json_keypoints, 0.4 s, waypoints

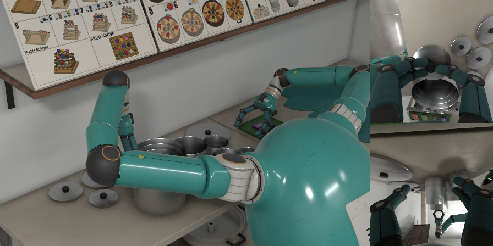R 482 -289 73, 0 77 -64, -100 0 0, 87, tips 0 -52 145, 12 52 147, -12 52 147. L 425 320 214, -7 0 -100, 100 -6 -7, 12, tips 0 16 129, 12 -14 131, -12 -14 131. Base. Camera -751 1185 1110, 64 -60 -47, -68 -73 1
{"right": {"points": [481.4, -381.0, 149.9, 534.9, -288.8, 73.2, 428.1, -288.7, 73.1], "thumb": [0.0, -52.2, 145.3], "index": [11.5, 51.5, 146.9], "middle": [-11.5, 51.8, 147.0]}, "left": {"points": [434.0, 320.0, 333.9, 441.3, 318.9, 213.0, 409.2, 320.8, 215.3], "thumb": [0.0, 15.5, 128.7], "index": [11.5, -14.0, 130.8], "middle": [-11.5, -13.6, 131.0]}, "base": [0.0, 0.0, 0.000]}

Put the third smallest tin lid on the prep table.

{"right": {"points": [481.2, -380.8, 149.3, 534.7, -288.6, 72.5, 427.9, -288.5, 72.4], "thumb": [0.0, -52.3, 145.1], "index": [11.5, 51.2, 146.9], "middle": [-11.5, 51.5, 147.0]}, "left": {"points": [500.6, 402.2, 213.6, 502.5, 402.4, 93.2, 482.5, 402.5, 94.6], "thumb": [0.0, 1.5, 120.7], "index": [11.5, 1.0, 120.8], "middle": [-11.5, 1.4, 121.0]}, "base": [0.0, 0.3, 0.000]}
